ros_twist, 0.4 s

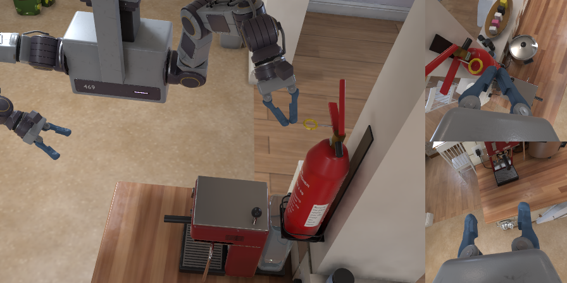R 304 -111 1257, 6 84 -54, 100 -7 -1, 72. L 448 447 1590, 58 44 -68, 17 -89 -42, 0. Base. Camera 1073 289 2200, -66 1 -75, -7 99 8

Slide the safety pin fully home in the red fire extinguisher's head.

right_twist: {linear: {x: 0.000, y: 0.000, z: 0.000}, angular: {x: 0.00, y: 0.00, z: 0.00}}
right_gripper: {position: 0.072}
left_twist: {linear: {x: -0.001, y: 0.001, z: 0.000}, angular: {x: 0.01, y: -0.01, z: 0.01}}
left_gripper: {position: 0.001}
cmd_vel: {linear: {x: 0.000, y: 0.000}, angular: {z: 0.000}}
